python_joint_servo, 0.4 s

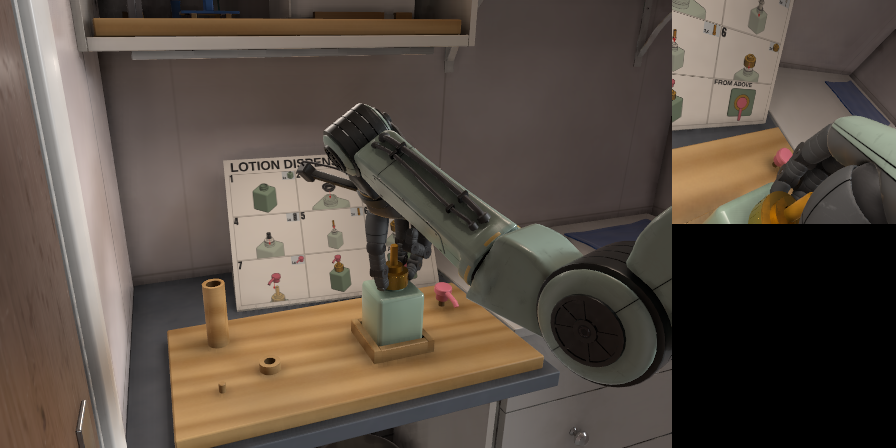R joints 3 30 82 -37 -100 66, 689 -144 149, 0 0 -100, 18 -98 0, 39, tips 20 26 148, 31 84 150, 8 83 150, -13 52 67. Torso joints 780. Base. Camera 180 410 497, 72 -61 -34, -65 -76 -1
arm.servo_j([0.047, 0.531, 1.430, -0.638, -1.749, 1.161])
arm.gripper.move(0.039)
arm.move_thumb(0.020, 0.026, 0.148)
arm.move_index(0.031, 0.084, 0.150)
arm.move_middle(0.008, 0.083, 0.150)
arm.move_ring(-0.013, 0.052, 0.067)
torso.move(0.780)
base.move(0.000, 0.000, 0.000)

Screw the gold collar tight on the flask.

arm.servo_j([0.045, 0.532, 1.432, -0.635, -1.741, 1.145])
arm.gripper.move(0.040)
arm.move_thumb(0.020, 0.025, 0.148)
arm.move_index(0.031, 0.086, 0.150)
arm.move_middle(0.008, 0.084, 0.150)
